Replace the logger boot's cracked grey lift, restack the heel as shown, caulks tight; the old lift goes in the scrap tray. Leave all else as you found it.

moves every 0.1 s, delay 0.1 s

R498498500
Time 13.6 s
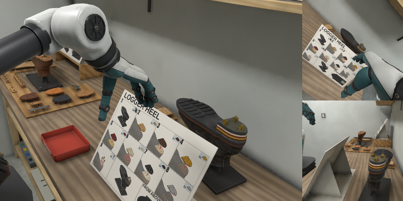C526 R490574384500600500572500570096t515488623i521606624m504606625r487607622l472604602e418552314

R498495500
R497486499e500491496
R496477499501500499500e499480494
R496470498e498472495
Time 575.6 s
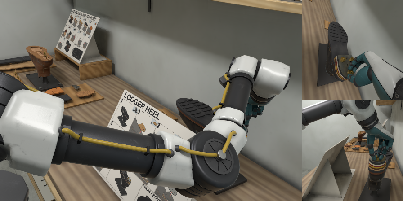C526 R576606423500600499522501598010t515534624i524560625m506559625r490540562l479540555e526576336

R498498500500544500500l500500498
R498498500500548500500
R498498500500552500500r500501498l500501498
R499498500500554500500
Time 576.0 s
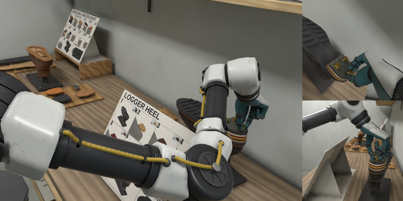C526 R576606423500600500574500568010t515534624i524560625m506559625r491540559l479540553e523583338

R499498500499554500500
R498498499499553500500t502512497r499501499l500501499
R498498499499553500500
R498498499499546500500
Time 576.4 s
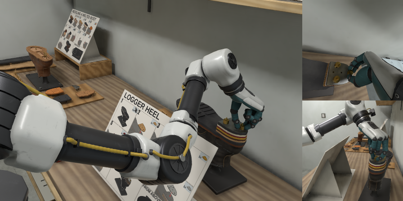C526 R576606423500600501600500499010t515533624i524559625m506558624r490541557l478541552e509590361

R498498499499537500500r500501499
R498498499499522500500
hold
hold
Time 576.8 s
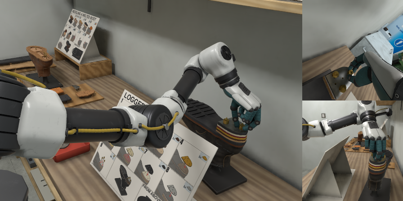C526 R576606423500600501586500449010t514533624i524559625m506558624r490542556l478542551e502580377

hold
R499498499500486500500t501506498i500498499m500498499
R499498499500471500500t499500500i500499500m500499500
R499498498500457500500t500498500i500502500m500502500
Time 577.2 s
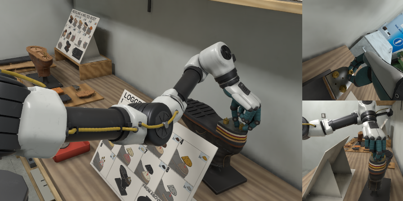C526 R576606423500600500589500454010t514533624i524559625m506558624r490542556l478542551e503581376

R499498499500449500500t500496500i500504500m500504500
R498498499500445500500
R498498499500445501500i500501500
R497498500500444501500i500501500m500502500r500499502l500499502
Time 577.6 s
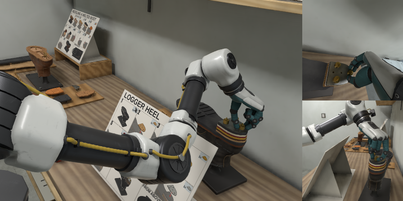C526 R576606423501600500598500518018t514529624i524563625m506562624r490542556l478542551e512590355

R497497500501445501500r500499504l501497503
R497497500501450501500m500502501l501498505
R498497500501454501500t501500500i500501501r500499506l500499503
R499498500501457501500l500500502
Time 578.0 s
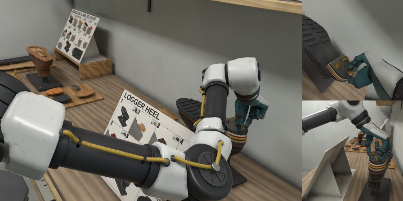C526 R576606423500600499560501580020t514529624i524563625m506563625r490541560l479539554e524580335

R500498500501458500500r500499505l500500502
R500498500501459500500r500500502
R498498500501463501500r500500502l501500502
R497498500500468500500
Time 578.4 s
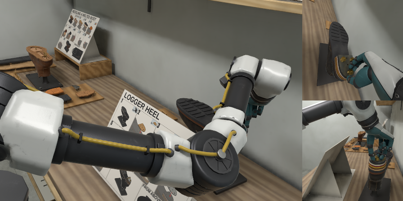C526 R577606423500600499505501600020t515529624i524564626m506564625r490540565l478539557e526575340

R497498499500473500500l500500502
R497498499500484500500
Rl500500501
R497498497500499499500
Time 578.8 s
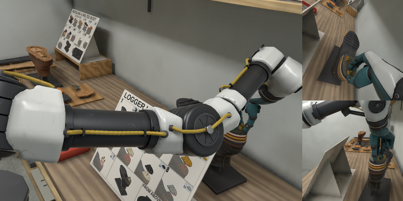C526 R576606423499600500469500595020t515529624i524564626m506564625r490540566l478539559e522569356

hold
hold
Rt500501500i500498500m500499500
R497498499500501500500t500505500i500494500m500495500
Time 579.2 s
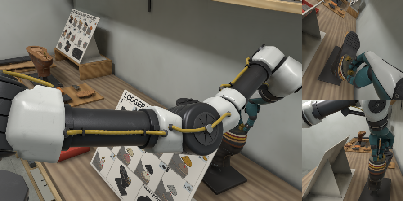C526 R576606423500600500468500595020t515529624i524564626m506564625r490540566l479539559e522569356

R497498499500502500500i500494500
R498498499500503500500t500504500i500495500m500495500
R498498499500503500500t500502499i499498499m500500499
R498498498500505500500t500506498i499497498m500498498r500500498l500500498
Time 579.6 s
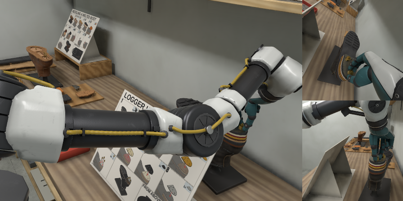C526 R576606423500600500470500595013t515532625i524559626m506560625r490540566l479539559e522570355

R498498498500508500500t501511497i499495498m500497498r500500497l501500497
R499498498500517499500t501511497
R498497498500527499500t501511497i499494498m499496499r500500497l501501497
R498498498500535500500t501512497i498493498m499495499r500500497
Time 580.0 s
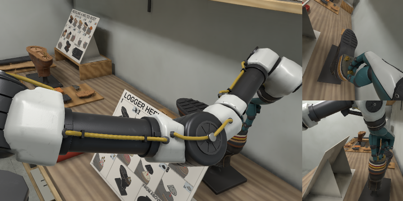C526 R576606423500600499482501598011t515533624i524559625m507559624r490540564l479539557e524573349

R498498499501538500500l500500498
R498498500501541500500t502511497m500495498r500500497l500500498
R498498500501542500500l500500498
R498498500500544500500
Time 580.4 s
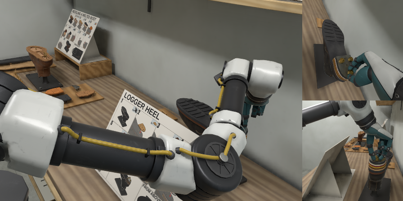C526 R576606423500600500534500594010t514534624i524559626m506559625r490540560l479540554e526576334

R499498500500547500500r500501498l500501498
R499498500500551500500
R499498500500553500500
R499498500499554500500r499501499l500501499
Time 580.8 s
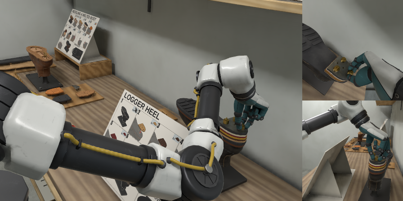C526 R576606423500600500584500554010t515533624i524558626m506558625r491541558l479541552e520586342

R499498499499554500500
R498498499499553500500
R498498499499546500500t503512496i499494498r500501499
R498498499499538500500
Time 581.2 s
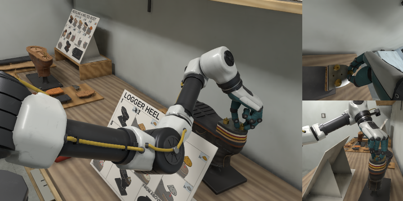C526 R576606423500600501598501482010t514533624i523558625m506558624r490541557l478542551e507588367

R498498498499523500500
hold
Rt502508498i499496499m500498499r500501499
R498498499500500500500
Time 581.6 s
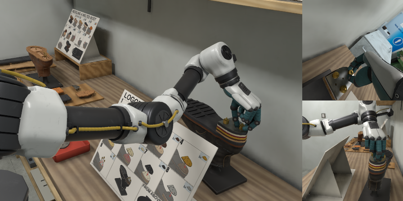C526 R576606423500600500586500448010t515533624i524558626m506558624r490542556l478542551e502580378

hold
R498498499m500497499
R498498498500494500500t501504499i500497499m500498499
R498498498500481500500t500501500i500499500m500499500
R499498498500466500500t500498500i500502500m500502500
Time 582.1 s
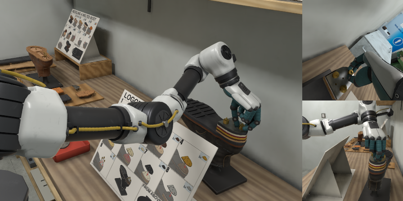C526 R576606423500600500587500451011t515533624i524559626m506559625r490543556l478542551e502580377

R499498498500454500500t499496500i499504500m500504500
R499498498500448500500t499496500m500505500
R499497499500446500500i500503500m500503500
R498497499500445501500t500499500i500503500r500499502l500499501
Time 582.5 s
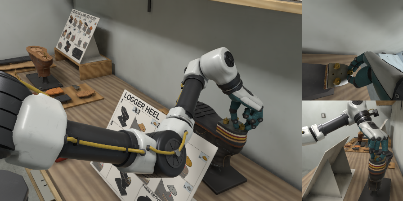C526 R576606423500600499600500507018t515529624i523562626m506562625r490543556l478542551e510590359

R498497500501445501500t500501500m500501501r500498506l501498505
R498497500501447501500r500499505l500499504
R499497500501452501500r500499503l500499503
R499497500501456501500r500500502l500500502
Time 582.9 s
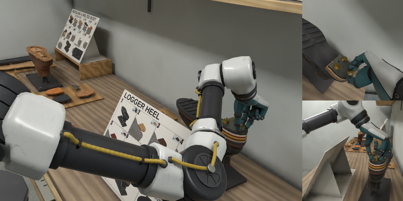C526 R576606423500600499567501574021t515529624i523565626m506564625r490541560l479540555e523582337

R500498500501459501500r500500502
R500498500501459501500r500500502
R500498500501460501500r500500502l500500502
R499498500501465500500r500500502
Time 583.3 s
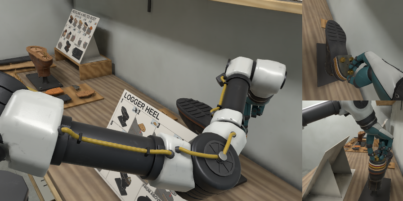C526 R576606423500600499514501599020t515529624i523565626m506564626r490541563l478540556e526576338

R498498500501470500500r500500502
R497498499500477500500l501500501
Rr500499501
Rr500499501
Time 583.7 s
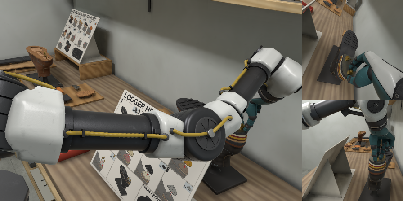C526 R577606423499600500471500596020t515529624i523565626m506564626r490541565l478540558e523570355

R498498497500500499500l500499501
hold
Rt500505500i500493500m500494500
R497498498500501500500
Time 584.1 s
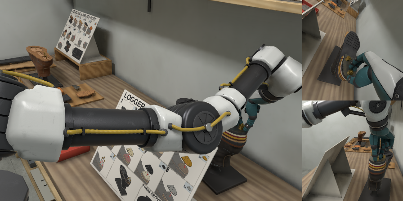C526 R576606423500600500468500595020t515529624i523565626m506564626r490540566l479539559e522569356

R497497499500502500500t500505500i500493499m500494499
R497497498500503500500t501503499i500497499m500499499
R497498498500503500500t501508497i499496498m500498498r500500499l500501499
R497498498500504500500t502513496i499494498m500496498r500500497l501500497
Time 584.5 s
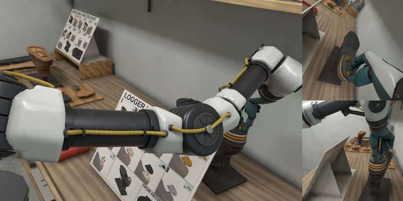C526 R576606423500600500470500595012t514532625i524559626m506559625r490540566l479539559e522570355

R497497498500508499500t502513496i499493498m500495498l501501497
R498497498500518499500r500500497
R498497498500527500500t502513496r500500497l501500498
R498497498501534500500r500500497l500500498
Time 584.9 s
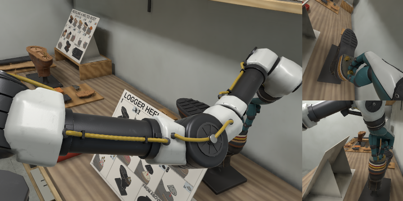C526 R576606423500600499483501599010t514533624i524559626m506558625r490540563l479540556e524573348

R497497499501538500500m500495498r500500497l500500498
R497497499501541500500
R498498499500542500500t503512497r500501497l500501498
R498498500500544500500
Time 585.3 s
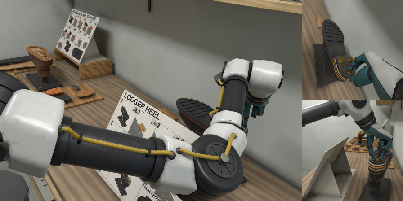C526 R576606423500600500534500594010t513534624i524559626m506559625r490540560l479540554e526576334

R498498500500547500500
R498498499500551500500t504512496i498493497r499501499l500501498
R499498499500554500500
R499499500499555500500
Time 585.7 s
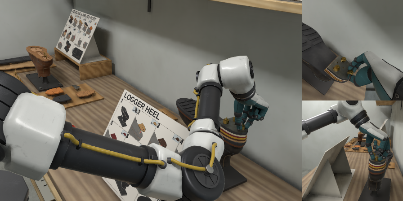C526 R576606423500600501584500555010t514534624i524559626m506559625r490541557l479541552e520586342

R498498500499554500500r500501499
R498498499499552500500
R498498499499546500500
R498497499499538500500
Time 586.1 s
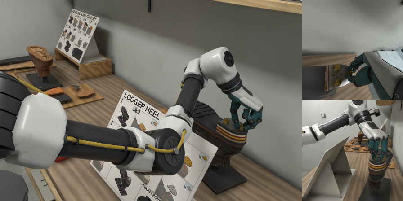C526 R576606423500600501598500482010t515533624i524558625m506558625r490542556l478542551e507588366

R498497499499524500500
hold
hold
hold
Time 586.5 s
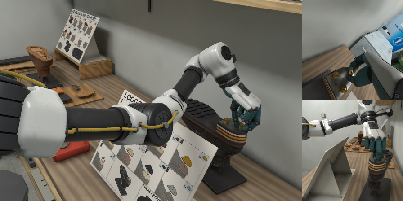C526 R576606423501600501586500449010t515533624i524558625m506558625r490542556l478542551e502580377

R498497499499486501500t501508498i499497499m500498499
R498497499499471501500t500501500i500499500m500499500
R498498499500458500500t500498500i500502500m500502500
R498498499500450500500t500496500i500504500m500504500
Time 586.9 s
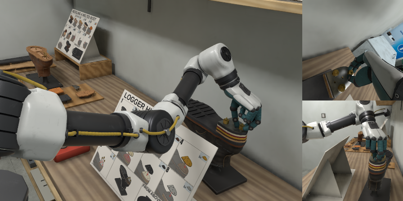C526 R576606423500600500594500465011t515532624i523559625m506558625r490542556l478542551e504585372

R498498499500445501500m500504500
R498497499499444501500m500503500
R497497499499444501500i500502500m500503500r500499502l500499501
R497498499500445501500i500502500r500499504l500499503
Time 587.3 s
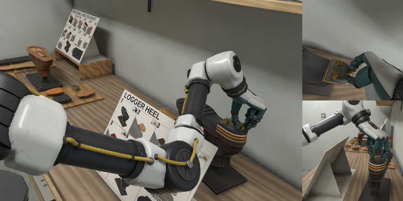C526 R576606423501600500593500536019t515528624i523562625m506562625r490542556l478542551e516589349

R497498500501449501500l501497504
R498497500501453501500r500499506l501499505
R499498500501456501500t500501500
R500498499501458501500r500500504l500500503
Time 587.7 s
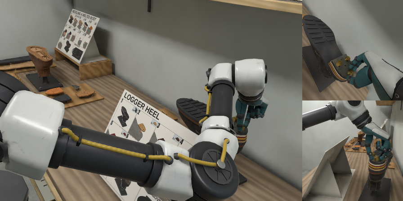C526 R576606423500600499547501588021t515528624i523564625m506564625r490541561l479539555e526578334

R500498499500459500500r500500502
R499498500500463500500r500500502l500500502
R497498501500468501500
R497498500500474500500
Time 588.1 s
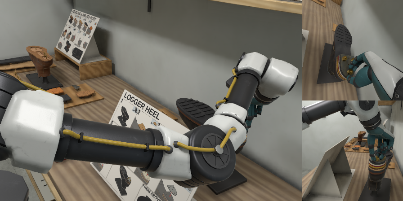C526 R577606423501600499492501600020t515529624i523564625m506564625r490540565l479539558e525574344

R496498499500483500500
hold
hold
hold
